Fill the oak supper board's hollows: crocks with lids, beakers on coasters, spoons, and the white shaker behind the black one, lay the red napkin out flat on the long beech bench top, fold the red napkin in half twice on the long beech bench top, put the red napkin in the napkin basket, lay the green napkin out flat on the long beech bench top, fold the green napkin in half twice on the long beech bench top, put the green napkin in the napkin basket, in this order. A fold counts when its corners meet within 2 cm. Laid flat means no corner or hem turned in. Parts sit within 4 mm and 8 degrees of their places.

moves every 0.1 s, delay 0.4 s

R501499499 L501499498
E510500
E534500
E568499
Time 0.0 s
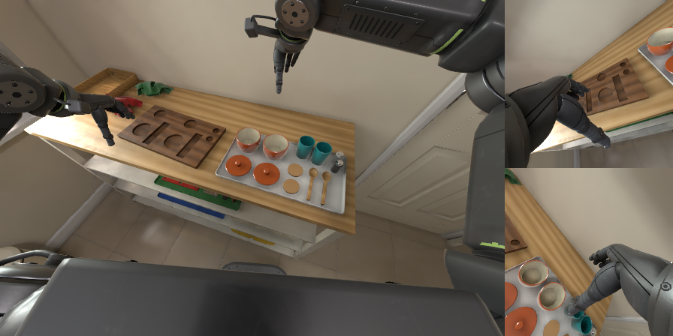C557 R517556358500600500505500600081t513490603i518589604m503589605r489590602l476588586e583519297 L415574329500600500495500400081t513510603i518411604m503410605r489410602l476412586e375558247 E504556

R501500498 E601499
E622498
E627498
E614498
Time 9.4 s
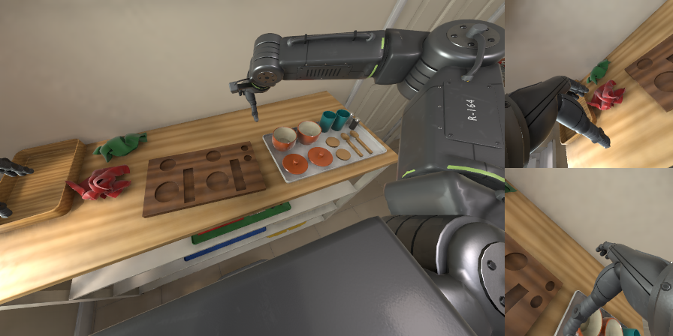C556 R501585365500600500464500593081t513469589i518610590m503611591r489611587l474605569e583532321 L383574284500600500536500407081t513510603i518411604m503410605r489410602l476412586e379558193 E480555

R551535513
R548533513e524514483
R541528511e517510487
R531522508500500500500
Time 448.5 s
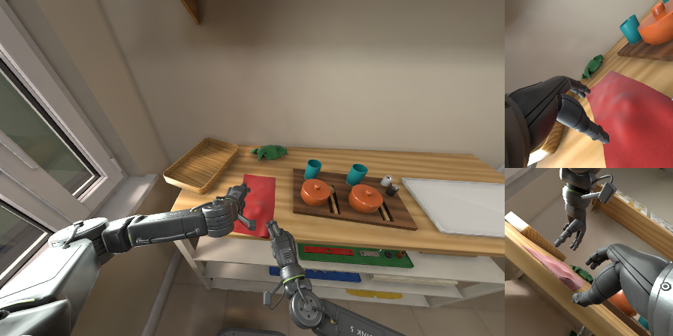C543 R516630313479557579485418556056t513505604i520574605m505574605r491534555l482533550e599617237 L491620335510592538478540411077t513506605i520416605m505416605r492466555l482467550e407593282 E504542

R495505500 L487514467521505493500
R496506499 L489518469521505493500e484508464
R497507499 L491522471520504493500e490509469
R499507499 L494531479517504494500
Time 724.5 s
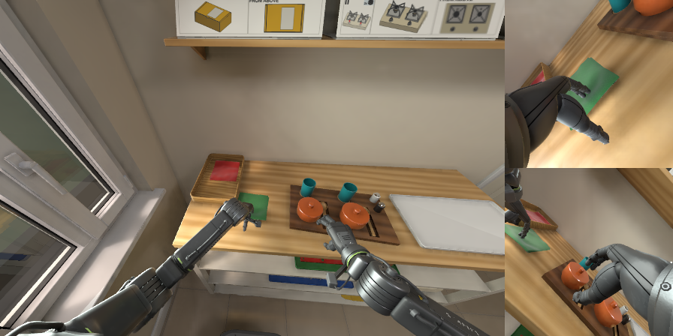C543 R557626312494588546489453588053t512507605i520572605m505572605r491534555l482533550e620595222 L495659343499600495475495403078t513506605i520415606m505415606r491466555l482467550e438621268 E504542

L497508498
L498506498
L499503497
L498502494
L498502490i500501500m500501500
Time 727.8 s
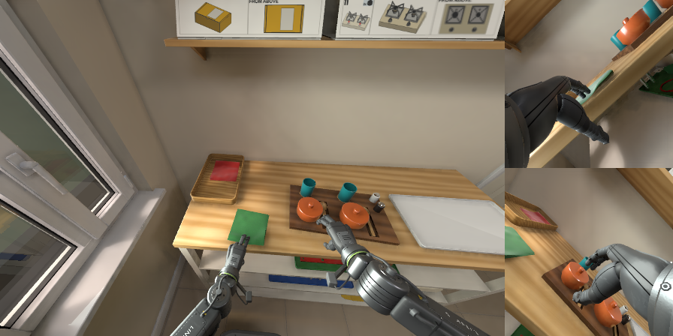C543 R557626313494588547489453588053t512507605i520572605m505572605r491534555l482533550e620595223 L493671316515575564481566427078t513506605i520414605m505415605r491466555l482467550e436627217 E504542

L501497488t500500499i500503500m500502500
L500495490t500497499i500501500m500506500
L500494493t500491500m500511500
L500494495501500500500t500494500m500513500
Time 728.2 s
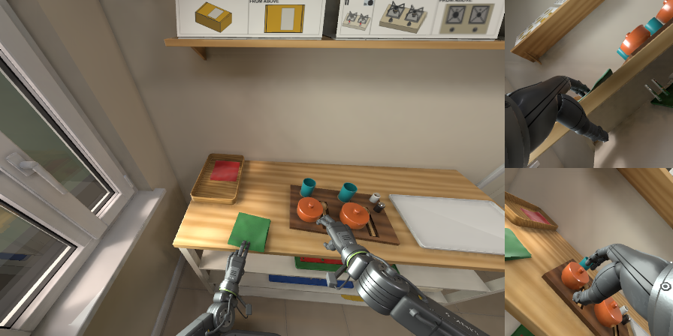C543 R558626313494588546489453588053t512507605i520572605m505572605r491534555l482533550e620595223 L494672312520560577485580442074t513502605i520416605m505415605r491466555l482467550e432627222 E504542

Lt500494500m500505500
Lt500496500m500505500
Lt500495500i500504501m500502500
Lt500487499i499509501m500507499r500500498l500500499
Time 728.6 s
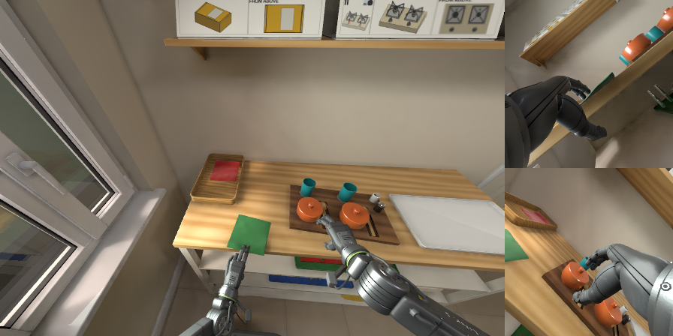C543 R557626313494588547489453588053t512507605i520572605m505572605r491534555l482533550e620595223 L494671309521558579485582444063t513496604i520417605m505424605r491466555l482467550e430627222 E504542

Lt500499500i500505500m500504500r501500500l500500501
Li500507499m500503500r500500501l500500501
Lt500498500i500499500r500500501
Lt500486498i500503500m500507499r500500498l501500498
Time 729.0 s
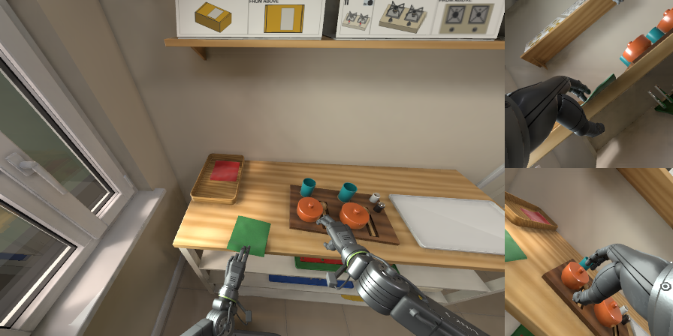C543 R557626313494588547489453588053t512507605i520572605m505572605r491534555l482533550e620595223 L494670309521557579485582445052t513489604i520421606m505427605r491466555l482467549e430627221 E504542

Lt500503500i500505500m500502500r500501500l501500500
Lr500500501
Lt500510501m500502500l500500501
Li500503500m500503500
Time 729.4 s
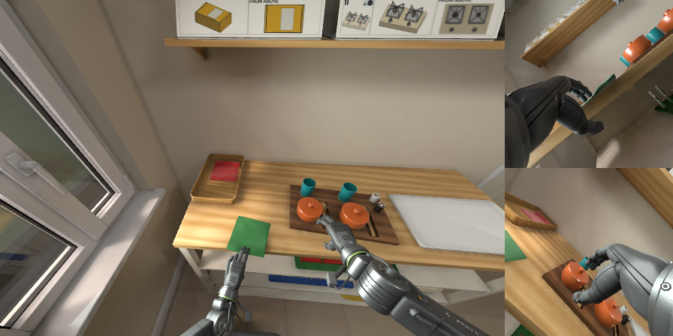C543 R557626313494588547489453588053t512507605i520572605m505572605r491534555l482533550e620595223 L494670309521557579485582445045t513484604i520425606m505428605r492466555l482467550e430627221 E504542

hold
L500499500t500497500i500505500m500504500
L501498500m500505500
L501497501t500495500i500505500
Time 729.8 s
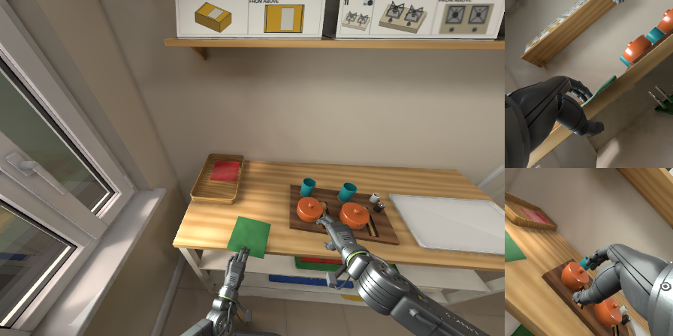C543 R557626313494588547489453588053t512507605i520572605m505572605r491534555l482533550e620595223 L494670309521557579485582445050t513491605i520428605m505429605r492466556l482467550e430627221 E504542

L501496501t500496500i500505500m500505500
L501495501t500496500i500508500m500508500
L501495501t500496500i500505500m500505500
L500495502t500493500i500507500m500507500
L500495502t500491500i500505500
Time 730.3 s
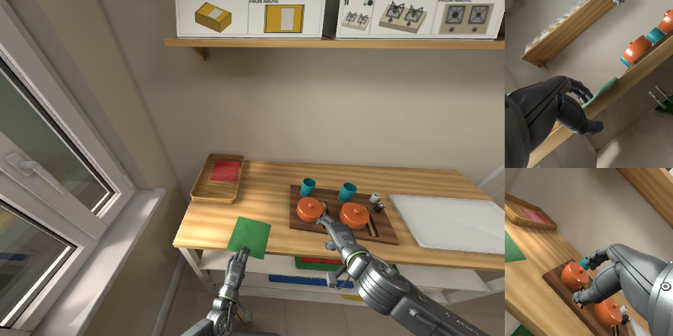C543 R557626313494588547489453588053t512507605i520572605m505572605r491534555l482533550e620595223 L494669309521557579485582445042t513487605i520432605m505432605r492466556l482467550e430627221 E504542

L500494503t500494500i500508500m500508500
L500494503t500496500m500505500
L501494503t500496500i500506500m500508500
L501494503i500506500m500505500
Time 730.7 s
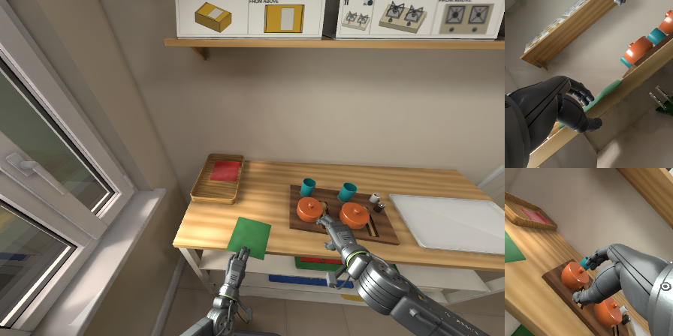C543 R557626313494588547489453588053t512507605i520572605m505572605r491534555l482533550e620595223 L495668310521557579485582445028t513480605i520440606m505439605r492466556l482467550e430627221 E504542

L500495503t500495500i500506500m500505500
L500496502t499495500i500506500m500506500
L500497502t499495500i500507500
Lt500495500i500507500m500506500
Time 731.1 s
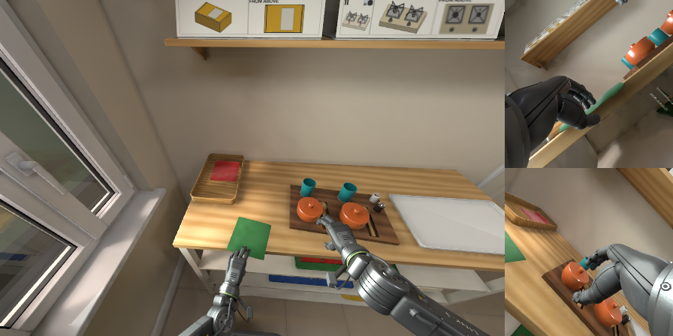C543 R557626313494588547489453588053t512507605i520572605m505572605r491534555l482533550e620595223 L495666311521557579485582445015t513475605i520447606m505447606r492466556l482467550e430627220 E504542

Lt500494499i499508498m500506499
Lt500493499i499509497m500507499
Li499505499m500508499
Lt501494498i498505498m500505497
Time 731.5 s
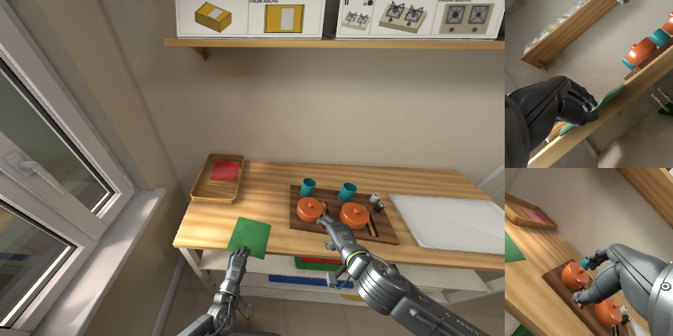C543 R557626313494588547489453588053t512507605i520572605m505572605r491534555l482533550e620595223 L495665312521557579485582445005t512470605i521453607m505452606r492466556l482467550e431627221 E504542

Lt501487496i497509497m499508495r500500498l500500498
Lt502482493i496512496m498511494
Lt502482493r500500497
Ll501500498
